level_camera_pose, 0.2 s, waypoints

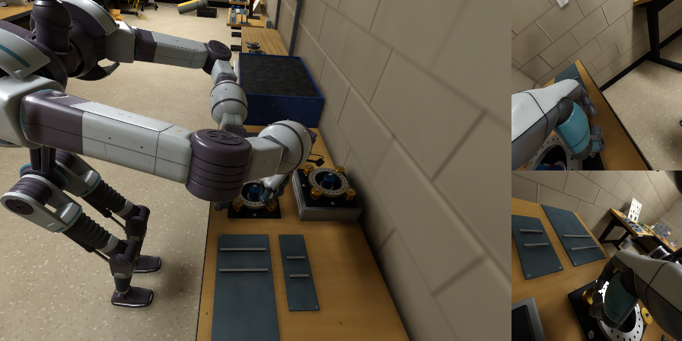R 116 692 618, 0 100 -1, -79 -1 -62, 0, tips 24 43 134, 28 70 136, 9 56 79. L -66 731 625, -1 100 0, 4 0 100, 10, tips 24 -36 133, 27 -80 135, 8 -54 93. Base. Camera 1554, 6 66 75, 100 -8 0
R529673404500600499421499438000t500500500i500500500m500500500 L483683406499600500504500600010t500500500i500500500m500500500 B500500500

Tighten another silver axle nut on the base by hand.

Rt502509496i502491495 L484682406499600500504500600009i500501500
